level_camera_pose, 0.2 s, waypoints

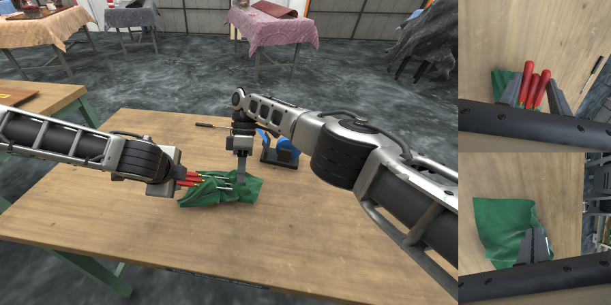R 32 413 343, -5 83 -56, -7 -56 -83, 2. L -139 407 339, 5 85 53, 11 -53 84, 41. Base. Camera 1325, 0 68 73, 100 0 0
R508603336495583444493444417002 L465602335505585553511447584041 B500500500

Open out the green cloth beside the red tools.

R508601337495583445492445417000 L465602333505585553511447584034
